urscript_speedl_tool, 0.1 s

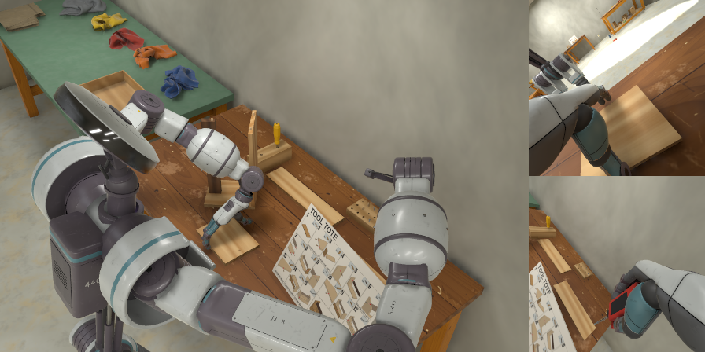R 357 996 991, 0 100 0, 50 0 87, 34, tips 7 29 151, 32 79 153, 7 88 154. L -157 1480 1358, 5 100 -5, 81 -1 58, 119, tips 21 38 136, 30 -153 137, 6 -154 138. Base. Camera 1500, -1 66 75, 100 1 0

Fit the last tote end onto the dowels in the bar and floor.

speedl(in_tool([0.000, 0.000, 0.000, 0.00, 0.00, 0.00]), a=5) # right
rq_move(214) # right
set_thumb([0.000, 0.000, 0.000]) # right
set_index([0.000, 0.000, 0.000]) # right
set_middle([0.000, 0.000, 0.000]) # right
speedl(in_tool([0.009, -0.003, 0.042, 0.02, 0.08, 0.01]), a=5) # left
rq_move(0) # left
set_thumb([0.000, 0.000, 0.000]) # left
set_index([0.000, 0.000, 0.000]) # left
set_middle([0.000, 0.000, 0.000]) # left
set_base([0.000, 0.000, 0.00])
